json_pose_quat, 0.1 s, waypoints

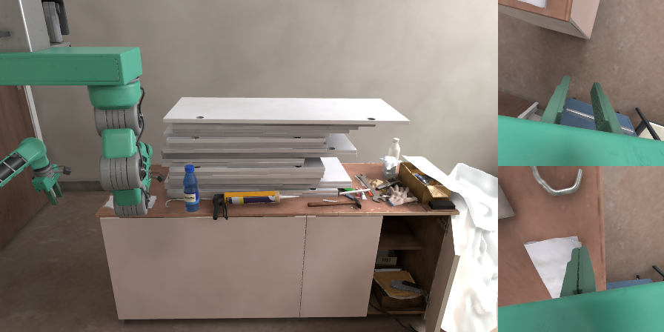R 376 -171 28, 1 0 -100, -100 -9 -1, 0. L 247 142 114, 21 -7 -98, -98 1 -21, 37. Base. Camera -1048 -608 817, 92 -1 -39, -1 -100 0
{"right": {"position": [0.376, -0.171, 0.028], "rotation": [0.001, -0.740, 0.673, -0.003], "gripper": 0.000}, "left": {"position": [0.247, 0.142, 0.114], "rotation": [0.049, -0.698, 0.707, -0.099], "gripper": 0.037}, "base": [0.000, 0.000, 0.000]}

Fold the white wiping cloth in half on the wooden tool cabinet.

{"right": {"position": [0.367, -0.167, 0.048], "rotation": [0.000, -0.740, 0.673, -0.002]}, "left": {"position": [0.248, 0.142, 0.114]}}
